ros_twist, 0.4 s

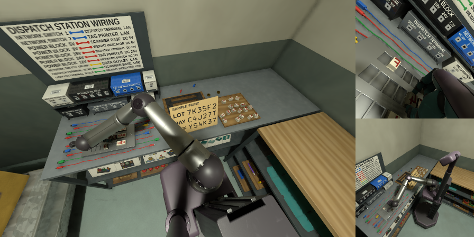R 484 455 39, 3 -11 -99, 99 -12 5, 12, tips 15 28 124, 15 65 126, 7 45 62, -10 43 56, -22 42 51. Base. Camera 10 133 771, 54 -18 -82, -32 -95 0

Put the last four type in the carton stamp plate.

twist: {linear: {x: 0.000, y: 0.001, z: -0.001}, angular: {x: 0.02, y: 0.02, z: 0.00}}
gripper: {position: 0.000}
thumb: {thumb_x: 0.000, thumb_y: 0.000, thumb_z: 0.000}
index: {index_x: 0.000, index_y: 0.000, index_z: 0.000}
middle: {middle_x: 0.000, middle_y: 0.000, middle_z: 0.000}
ring: {ring_x: 0.000, ring_y: 0.000, ring_z: 0.000}
little: {little_x: 0.000, little_y: 0.000, little_z: 0.000}
cmd_vel: {linear: {x: 0.000, y: 0.000}, angular: {z: 0.000}}
